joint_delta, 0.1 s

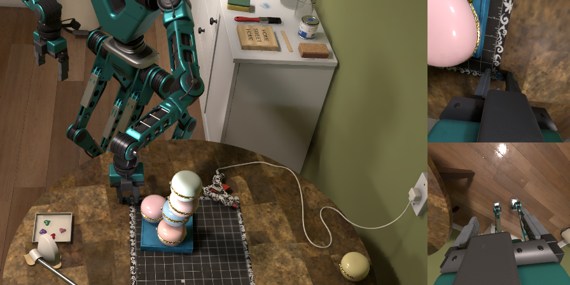R joints 103 6 -99 90 -77 83 -98, 406 50 189, 0 0 -100, 0 -100 0, 94. L joints 52 48 -45 55 59 -90 43, 508 484 14, -5 6 -100, 70 -71 -8, 35. Torso joints 155. Camera 1373 1267 1368, -62 -38 -68, -62 78 13

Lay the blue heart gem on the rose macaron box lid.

R500499500499500500499500 L497501500500500502499477
